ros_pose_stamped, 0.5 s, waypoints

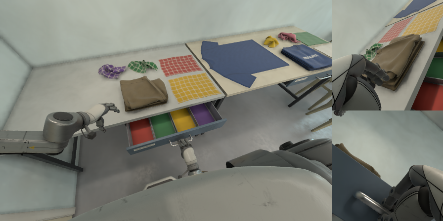R 376 -193 714, 88 -1 -47, 47 -1 88, 0, tips 16 38 134, 24 51 135, 6 49 133, -11 53 131. L 512 148 932, 14 -10 -99, -80 58 -17, 97, tips 9 5 133, 25 -107 135, 6 -107 135, -12 -108 131. Base. Head -17 54. Camera 125 -23 1468, 55 -17 -82, -30 -96 0
right_pose: {position: {x: 0.3764, y: -0.1926, z: 0.7143}, orientation: {x: 0.609, y: 0.603, z: 0.364, w: 0.366}}
right_gripper: {position: 0.0000}
right_thumb: {thumb_x: 0.0165, thumb_y: 0.0376, thumb_z: 0.1336}
right_index: {index_x: 0.0239, index_y: 0.0507, index_z: 0.1345}
right_middle: {middle_x: 0.0064, middle_y: 0.0493, middle_z: 0.1328}
right_ring: {ring_x: -0.0113, ring_y: 0.0528, ring_z: 0.1308}
left_pose: {position: {x: 0.5121, y: 0.1476, z: 0.9319}, orientation: {x: -0.453, y: 0.887, z: -0.077, w: 0.039}}
left_gripper: {position: 0.0965}
left_thumb: {thumb_x: 0.0095, thumb_y: 0.0055, thumb_z: 0.1333}
left_index: {index_x: 0.0252, index_y: -0.1075, index_z: 0.1353}
left_middle: {middle_x: 0.0060, middle_y: -0.1070, middle_z: 0.1354}
left_ring: {ring_x: -0.0116, ring_y: -0.1081, ring_z: 0.1314}
base: {forward: 0.0000, left: 0.0000, turn_left: 0.000}
head: {pan: -0.300, tilt: 0.951}

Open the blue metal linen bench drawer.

right_pose: {position: {x: 0.3440, y: -0.1899, z: 0.7165}, orientation: {x: 0.609, y: 0.603, z: 0.363, w: 0.366}}
right_thumb: {thumb_x: 0.0196, thumb_y: 0.0671, thumb_z: 0.1214}
right_index: {index_x: 0.0204, index_y: 0.0358, index_z: 0.1272}
right_middle: {middle_x: 0.0057, middle_y: 0.0462, middle_z: 0.1302}
right_ring: {ring_x: -0.0112, ring_y: 0.0497, ring_z: 0.1292}
left_pose: {position: {x: 0.5116, y: 0.1483, z: 0.9323}, orientation: {x: -0.453, y: 0.887, z: -0.078, w: 0.039}}
left_gripper: {position: 0.0964}
left_index: {index_x: 0.0250, index_y: -0.1072, index_z: 0.1354}
left_ring: {ring_x: -0.0115, ring_y: -0.1082, ring_z: 0.1314}
base: {forward: -0.0002, left: -0.0001, turn_left: 0.000}
